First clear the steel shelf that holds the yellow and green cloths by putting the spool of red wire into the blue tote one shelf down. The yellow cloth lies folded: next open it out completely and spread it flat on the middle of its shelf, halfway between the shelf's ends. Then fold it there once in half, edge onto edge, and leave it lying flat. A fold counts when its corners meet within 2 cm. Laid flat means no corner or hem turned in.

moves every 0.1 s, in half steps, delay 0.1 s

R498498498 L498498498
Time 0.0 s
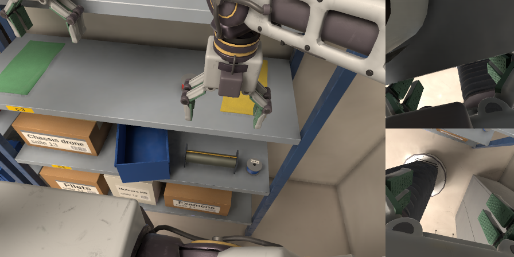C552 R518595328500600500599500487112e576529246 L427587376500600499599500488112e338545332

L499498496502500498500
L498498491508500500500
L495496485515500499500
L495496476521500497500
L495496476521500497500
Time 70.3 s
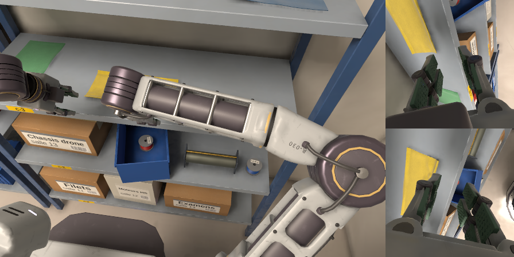C552 R476638367508584553489554416040e564591297 L416640375507585553489553416040e317616322

done
